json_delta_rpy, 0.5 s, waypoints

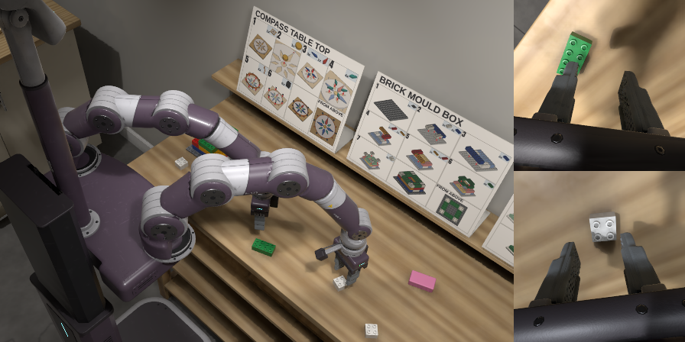R 400 -507 73, 0 -1 -100, 29 96 -1, 44. L 358 -229 101, 0 0 -100, 82 57 0, 44. Base. Camera -408 -893 1448, 49 44 -75, 68 -73 2

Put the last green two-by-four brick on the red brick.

{"left": {"position": {"x": -19.8, "y": -33.8, "z": -29.2}, "rotation": {"roll": -0.1, "pitch": 0.1, "yaw": -15.0}}, "base": {"forward": 0.0, "left": -0.1, "turn_left": 0.0}}
